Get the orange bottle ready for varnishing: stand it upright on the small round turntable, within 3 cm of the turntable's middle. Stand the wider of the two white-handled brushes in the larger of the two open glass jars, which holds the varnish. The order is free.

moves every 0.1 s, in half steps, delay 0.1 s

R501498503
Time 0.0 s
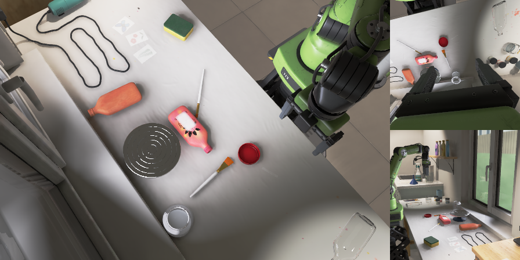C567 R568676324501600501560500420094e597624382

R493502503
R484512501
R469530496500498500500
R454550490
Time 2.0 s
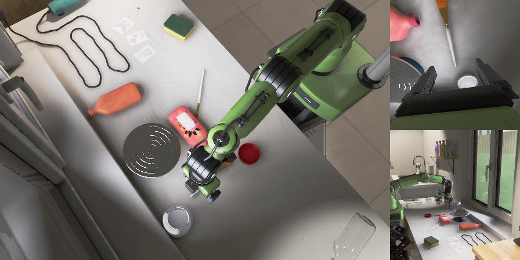C567 R517756312501600501568500427094e558678358

hold
R502496501499500502500
hold
R501496503500500500460
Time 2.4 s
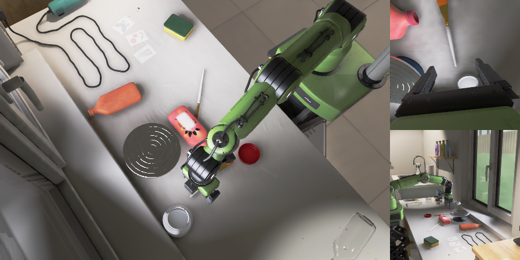C567 R517756312501600500569500427094e559678358

R501502503500500500460
R501512503500500500460
R499530504
R499546504
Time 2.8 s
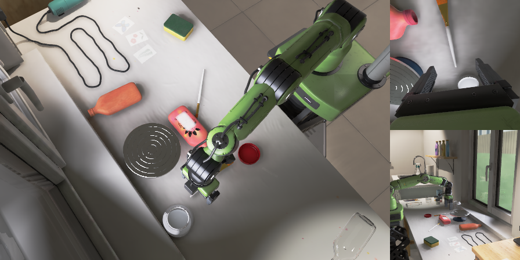C567 R517758312501600501569500427087e558679358

R499552504500500500460
R499548504500500500469
R499536504
R501522503497502501500
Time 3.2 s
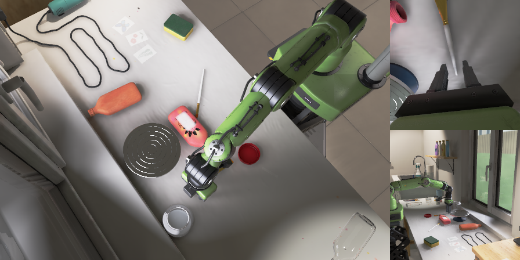C567 R517769312501600501569500427034e557687357

R502508501
hold
hold
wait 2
R501496506
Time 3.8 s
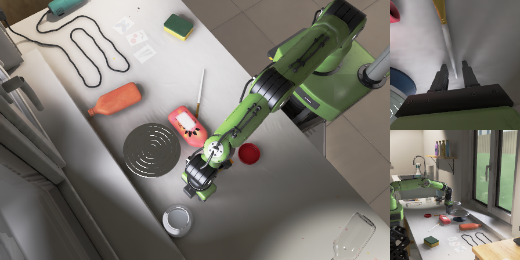C567 R517771312501600500568500427034e557688357

R501494506
hold
R502496504
hold
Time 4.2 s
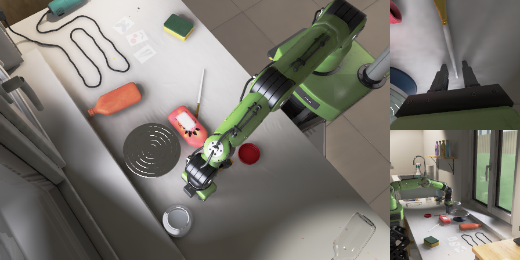C567 R517771313501600500568500427034e557687357

hold
R501498503500500500465
hold
hold
R501498503
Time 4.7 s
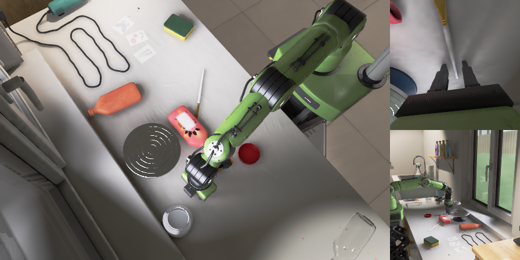C567 R517771313501600500568500427034e557687357

hold
hold
hold
hold
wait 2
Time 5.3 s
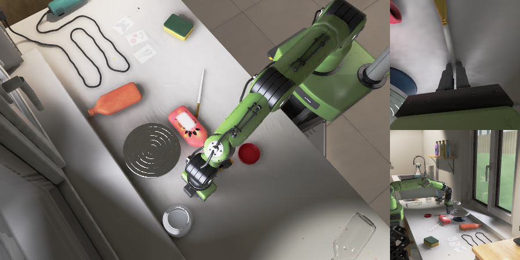C567 R517771313501600500568500427008e557688357

hold
R501490503
R500478500499498502500
R497456501494496505500
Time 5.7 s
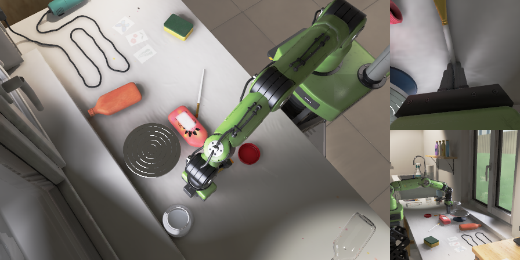C567 R516770312500600500569500427007e557686357

R494434498489494512500
R491406492483490517500
R494386481479486520500
R489376478474484523500
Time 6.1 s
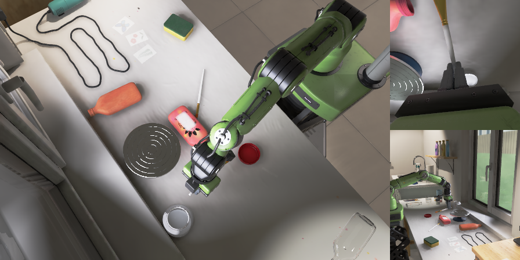C567 R515755311491599490572500431007e560672359

R481374475470482526500
R478372468466482525500
R478370461463480526500
R480374459460480526500
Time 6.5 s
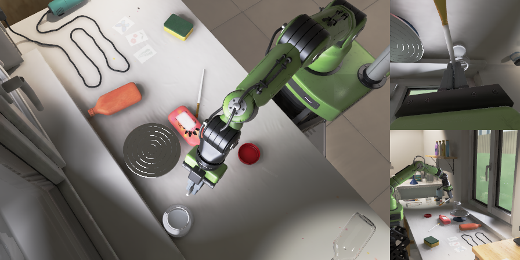C567 R511729304476591467581499441007e566652366

R481382460457478527500
R481398458456478525500
R480414455454478524500
R480436455451478522500
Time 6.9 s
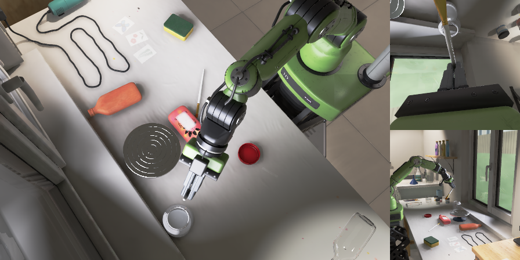C567 R507706295469571437589500455007e568642375

R481456458450476519500
R483482461450476516500
R485502465450478516500
R490518472455480513500
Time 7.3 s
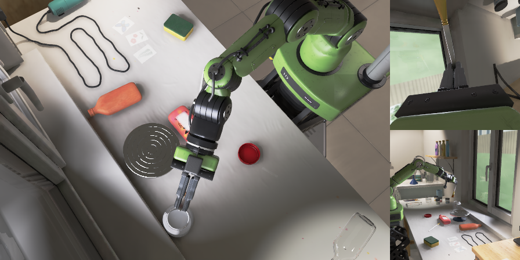C567 R504699286474540412596499471007e559647379

R496526481463484508500
R500526490474488506500
R501520496483494503500
R500512500492496502500
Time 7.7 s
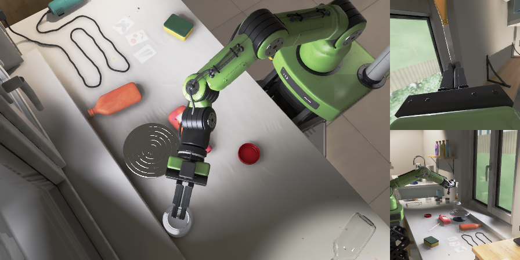C567 R502704282481517403598500481007e548663379

hold
hold
hold
R502504504
R502512508
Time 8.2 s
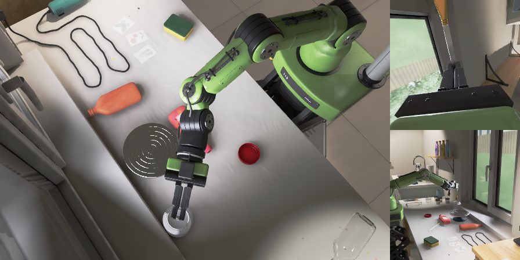C567 R502705282482515403598499482007e546667379

R502524508
R502538508
R503556509
R504566512
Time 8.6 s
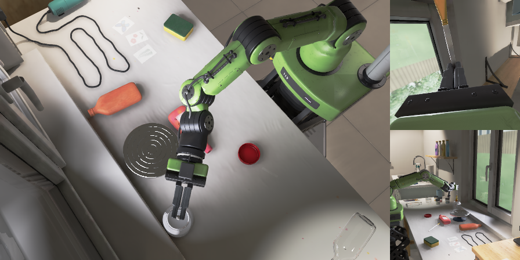C567 R502711283482515403598500482007e545670379

R503572514
R503572514
R502562511
R503548509
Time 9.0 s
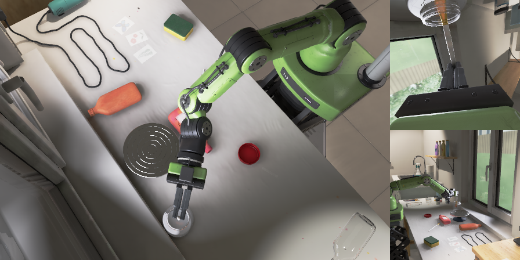C567 R503728285482515403598499482007e542683379

R502530508
R501514506
R501504503
hold
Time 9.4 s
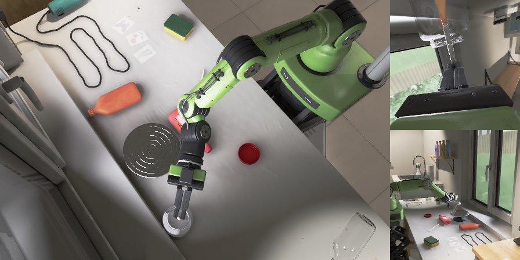C567 R503734286482515403598499482007e541687379

hold
hold
hold
R501496503500500500540
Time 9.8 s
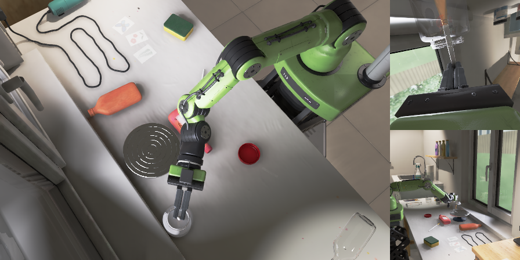C567 R503734286482515403598499482007e541687379

R499496504500500500540
R501496506500500500540
R503496507500500500540
R503496507500500500540
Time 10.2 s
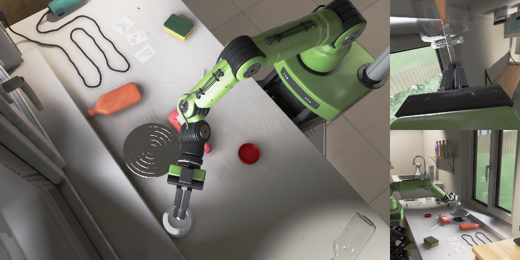C567 R503734287482515403598499482023e541687379

R500496507500500500540
R502496508499500502540
R504494515500502500540
R501492534503502499534
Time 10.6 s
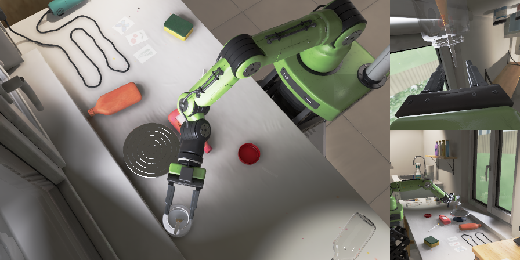C567 R503734288482515403598500482060e541686379

R494488554506504499500
R478482567512512496500
R459480576521520495500
R438482583530524492500
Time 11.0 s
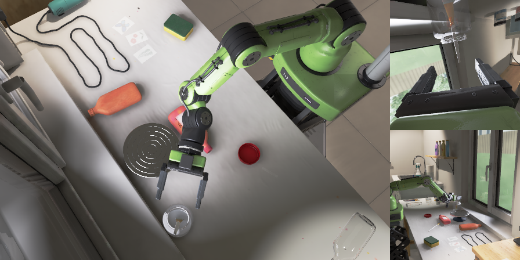C567 R501732297478520405597499477094e540678384

R422490592535528488500
R415498602535532485500
R416508615532532486500
R424514625530528484500
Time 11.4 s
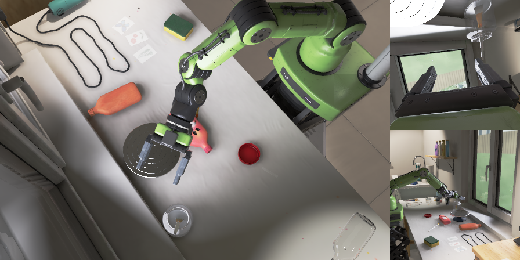C567 R486730316462543418591499458094e544662389

R434520627529526483500
R440526626526526484500
R445532625524526483500
R448540625524526480500
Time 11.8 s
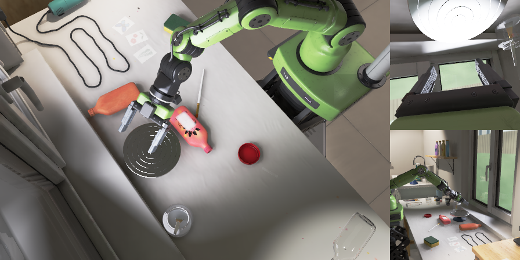C567 R471735342454563437581500441094e543659396

R450546626524526480500
R459550627523528477500
R471552626521528476500
R482550614520526475500
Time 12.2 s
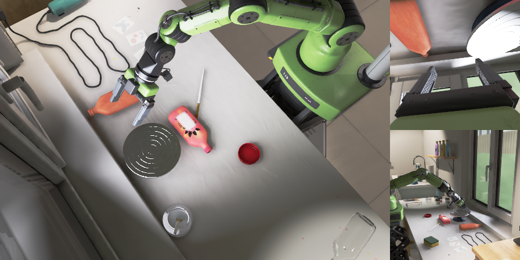C567 R459746372456581461565499424094e538666405

R489548594518524478500
R496536565513518485500
R502522540508512488500
R504506519505506493500
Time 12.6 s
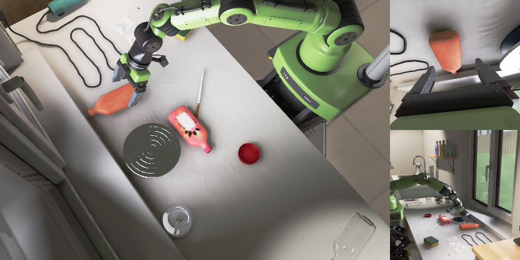C567 R457754388463590475554499416094e535673408

hold
hold
hold
hold
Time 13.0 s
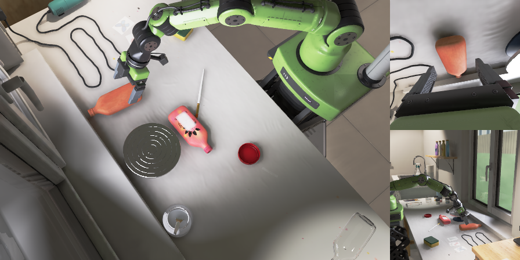C567 R457756391465591478552499414094e535674409

hold
R503498499
R502498497
hold
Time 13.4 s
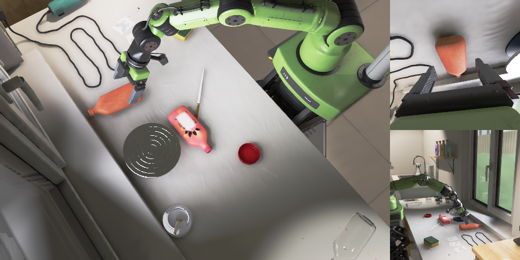C567 R457756391465591478552499414094e535674409

hold
hold
R498506499
R493516495
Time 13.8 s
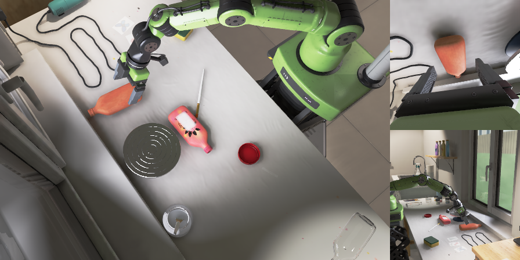C567 R457756390465591478552500414094e535674409

R486532493
R481542489
R481546489500502500500
R483540493
